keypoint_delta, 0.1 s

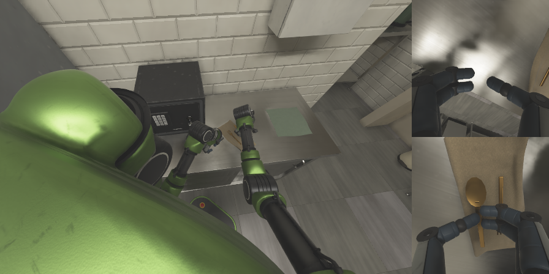R 227 737 467, -4 100 -4, -82 -6 -57, 0, tips 0 -9 129, 12 8 130, -12 8 131. L 36 688 341, 0 100 0, 81 0 58, 18, tips 0 18 129, 12 -17 131, -12 -17 131. Camera 1670, 0 86 51, 100 0 0

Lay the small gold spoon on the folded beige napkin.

R494520504501499501501500501t500504498i500498499m500498499 L500500500504500502497500497t500500500i500500500m500500500
